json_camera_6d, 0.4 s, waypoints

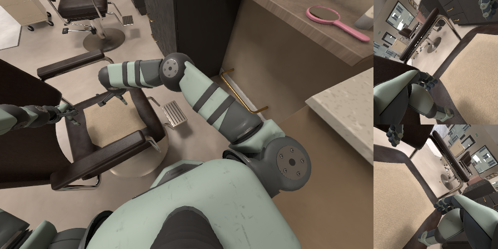R -333 -136 641, -1 42 91, -62 -72 32, 64, tips 13 2 104, 18 78 106, 3 78 105, -10 79 102. L -525 -34 593, 0 42 91, 50 79 -36, 64, tips 13 -1 105, 18 -78 105, 4 -77 105, -10 -78 102. Camera 633, 0 -43 -90
{"right": {"position": [-0.333, -0.136, 0.641], "rotation": [-0.786, 0.557, -0.267, -0.618, -0.717, 0.324], "gripper": 0.064, "thumb": [0.013, 0.002, 0.104], "index": [0.018, 0.078, 0.106], "middle": [0.003, 0.078, 0.105], "ring": [-0.010, 0.079, 0.102]}, "left": {"position": [-0.525, -0.034, 0.593], "rotation": [0.865, -0.456, 0.212, 0.502, 0.787, -0.358], "gripper": 0.064, "thumb": [0.013, -0.001, 0.105], "index": [0.018, -0.078, 0.105], "middle": [0.004, -0.077, 0.105], "ring": [-0.010, -0.078, 0.102]}}

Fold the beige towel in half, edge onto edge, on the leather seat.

{"right": {"position": [-0.329, -0.091, 0.728], "rotation": [-0.786, 0.558, -0.266, -0.618, -0.715, 0.327], "gripper": 0.072, "thumb": [0.013, -0.003, 0.104], "index": [0.018, 0.082, 0.106], "middle": [0.003, 0.082, 0.105], "ring": [-0.010, 0.083, 0.102]}, "left": {"position": [-0.527, 0.010, 0.684], "rotation": [0.865, -0.455, 0.213, 0.502, 0.787, -0.358], "gripper": 0.071, "thumb": [0.013, 0.003, 0.105], "index": [0.018, -0.082, 0.105], "middle": [0.004, -0.081, 0.105], "ring": [-0.010, -0.082, 0.102]}}
